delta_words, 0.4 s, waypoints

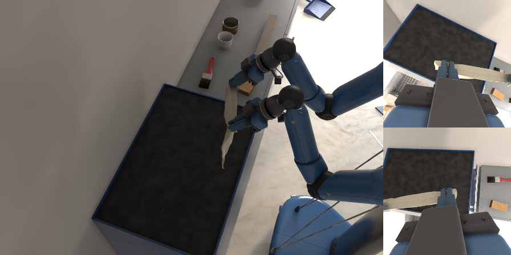R 147 978 834, -64 77 5, 8 0 100, 3. L 134 976 647, -68 73 6, 8 -1 100, 7. Camera 2212, 0 84 55, 100 0 0

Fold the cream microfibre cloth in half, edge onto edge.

R right 1 up 6 away 1 tipaway 0 close 3 L right 1 up 4 tipaway 0 close 2
